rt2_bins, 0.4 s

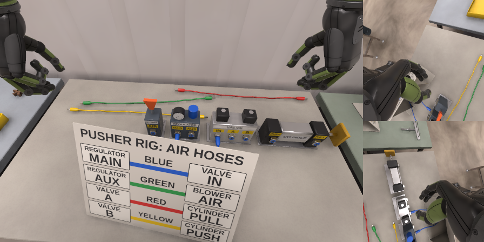R 416 -268 353, 37 27 -89, -72 -52 -46, 29, tips 15 24 125, 23 69 125, 6 69 125, -10 40 66, -21 39 60. L 418 273 349, 38 -27 -88, 72 -51 47, 29, tips 15 -25 124, 24 -69 125, 6 -69 125, -10 -40 66, -21 -39 60. Base. Camera 97 -2 599, 61 -1 -79, -2 -100 0

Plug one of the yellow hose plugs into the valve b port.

0 125 125 128 129 128 128 177 128 128 128 128 128 128 128 128 128 128 128 128 128 128 128 125 125 130 129 128 128 177 128 128 128 128 128 128 128 128 128 128 128 128 128 128 128 140 144 126
